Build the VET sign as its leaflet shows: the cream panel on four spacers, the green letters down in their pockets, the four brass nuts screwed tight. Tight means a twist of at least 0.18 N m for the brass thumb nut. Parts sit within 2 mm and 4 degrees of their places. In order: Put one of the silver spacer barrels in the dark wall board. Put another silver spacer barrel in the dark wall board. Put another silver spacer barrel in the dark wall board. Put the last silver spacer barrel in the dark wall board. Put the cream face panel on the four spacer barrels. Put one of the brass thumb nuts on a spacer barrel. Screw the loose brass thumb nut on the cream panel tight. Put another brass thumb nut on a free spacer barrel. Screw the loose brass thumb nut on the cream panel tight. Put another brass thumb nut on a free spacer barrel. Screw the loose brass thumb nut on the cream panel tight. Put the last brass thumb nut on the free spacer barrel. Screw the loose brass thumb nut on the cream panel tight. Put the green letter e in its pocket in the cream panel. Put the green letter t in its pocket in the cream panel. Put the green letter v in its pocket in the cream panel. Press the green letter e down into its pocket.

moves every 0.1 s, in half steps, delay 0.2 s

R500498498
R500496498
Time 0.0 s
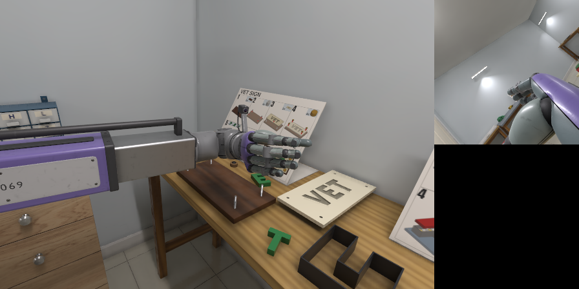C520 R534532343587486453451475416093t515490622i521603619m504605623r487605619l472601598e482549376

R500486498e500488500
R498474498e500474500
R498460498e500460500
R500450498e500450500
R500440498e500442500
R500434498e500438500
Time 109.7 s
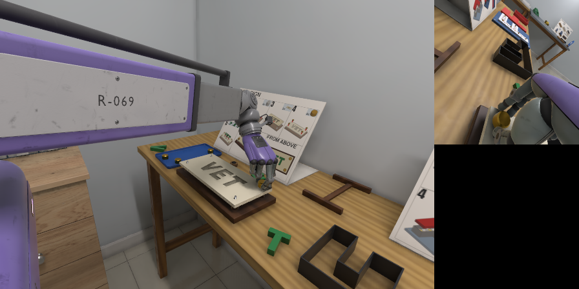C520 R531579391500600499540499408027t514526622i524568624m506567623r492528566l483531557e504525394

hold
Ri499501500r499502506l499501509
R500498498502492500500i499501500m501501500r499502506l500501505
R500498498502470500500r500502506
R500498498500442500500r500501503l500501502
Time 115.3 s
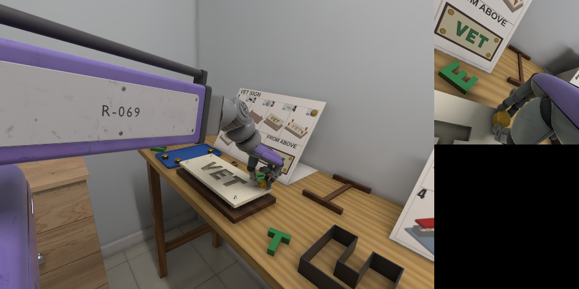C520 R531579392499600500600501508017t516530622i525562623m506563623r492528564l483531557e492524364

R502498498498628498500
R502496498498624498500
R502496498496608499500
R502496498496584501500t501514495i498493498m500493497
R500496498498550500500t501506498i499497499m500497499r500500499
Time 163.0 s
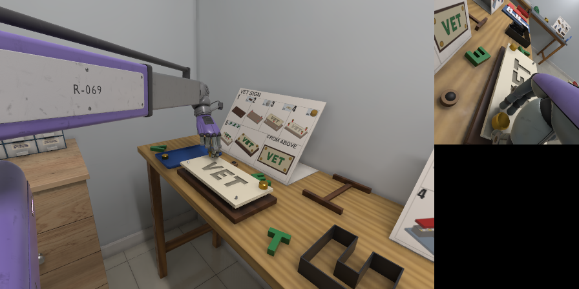C520 R494579442500600499541500409032t515523622i523570623m506570623r492530571l482531562e474525441

R496498501500430500500t500501500r500501504
R498498500502402500500r500500502
R500498498502386500500l500501502
R499496496502378500500
R499498496500376500500
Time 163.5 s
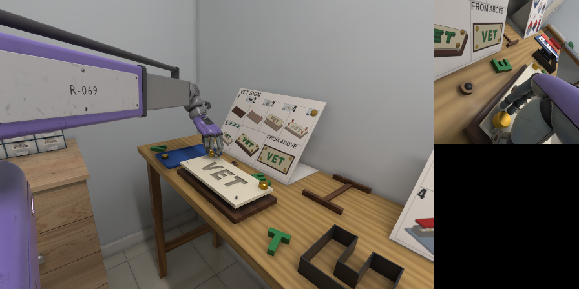C520 R494579443499600500586500449031t515524622i523571623m506570623r492531578l482532569e464525429

R499498496502378500500
R499498496502378500500
R499496496502378500500l500500501
R499496496504380499500
R501496496504386501500
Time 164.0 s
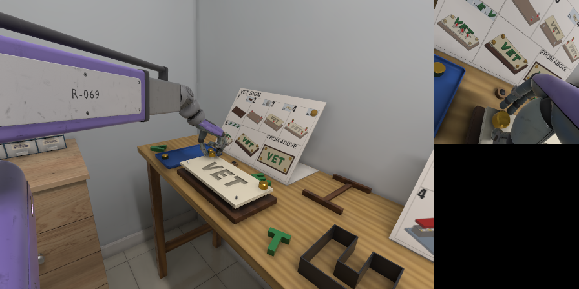C520 R494579443500600498588501548031t515524622i523571623m506570623r492531578l482532570e466524403

R504496497502388502500
R504496497502390502500
R504496499503390504500
R502498498503386504500
R502496500503380504500
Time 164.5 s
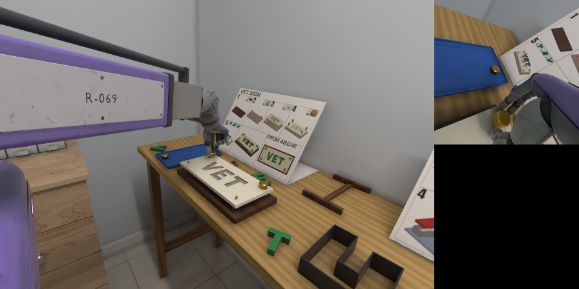C520 R494579442501600498503502600031t515524622i523571623m506571623r492531578l482532570e484524392

R502496500503378504500
R502496500501378504500
R502498500501378504500
R500498500499378504500
R500496498499378504500
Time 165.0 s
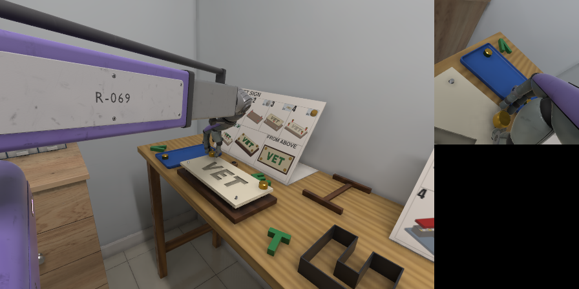C520 R494579442502600500422501563031t515524622i523571623m506571623r492531578l482532570e505524405

R500496498498384502500
R500496498498402502500
R502496500496428501500t500503500i500498500m500498500
R502496498496460501500t500505500i500495500m500496500
R500496498t500505500
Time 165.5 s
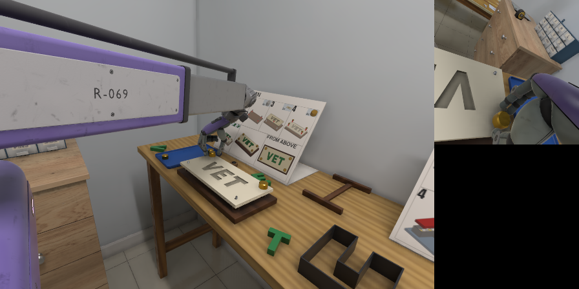C520 R494579443500600500402500478029t515526622i523570623m506570623r492531578l482532570e510525428

Rt500505500i500495500m500496500
Rt500502500i500495500m500496500
Rt500499500i500495500m500496501
Rt500503499i500498500m500499500
Rt501511497i499496499m500497498r500500497l501500499
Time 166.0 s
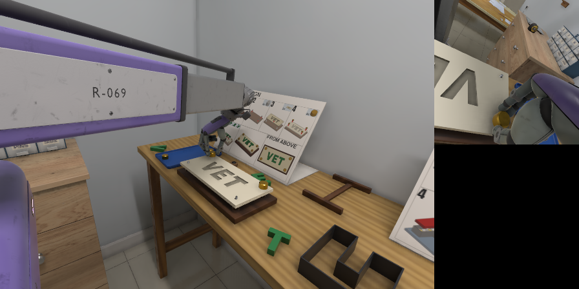C520 R494579442500600499403500475021t515528622i524564623m506565624r492531578l482532570e509525431

Rt502518494i499493498m500494497r500499496l501499496
Rt502520493i499491498m500492497r500499496l502499496
Ri499490498r500499496l502499496
Rm499491497r500499496l502500496
Rr500499496l501499496
Rr500499496l501499496
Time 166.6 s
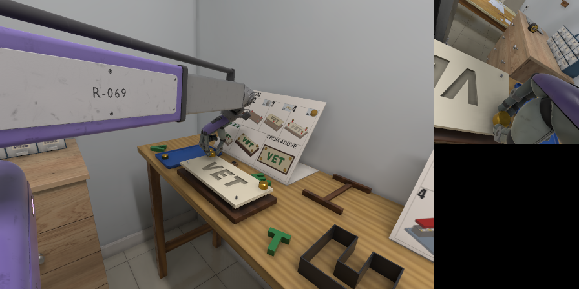C520 R494579442500600499403500475018t515531622i524563623m507565623r492530574l483531566e509525431

R498496498i498492498m500492497r500499496l501499496
Rr500499496
Rr500499496l500500498
Rr500499496
hold
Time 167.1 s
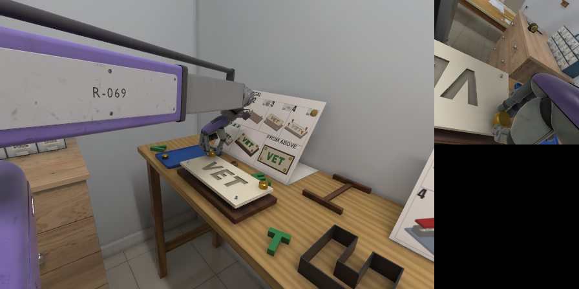C520 R494579442500600499403500475018t516530622i524563623m506564623r492528568l484530559e509525431

Rr500500497l500501499
R497496496502518500500
R497496496502544500500
R497496496500580500500i499491498r500501498l501501500
R498496498500606500500
R498496498502622500500
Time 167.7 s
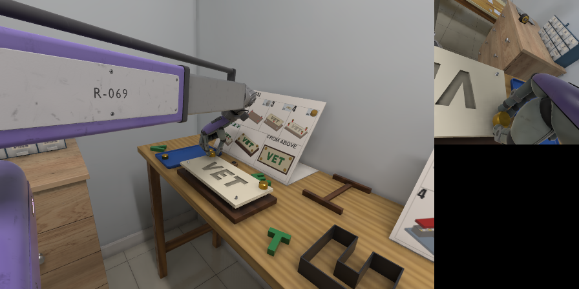C520 R494579442501600499400501501018t515530622i524563623m506564623r492528565l483531557e510525424

R500496498502628500500
R500496498502630500500
R499498496502630500500
R499496496504626499500
R499496496504624497500
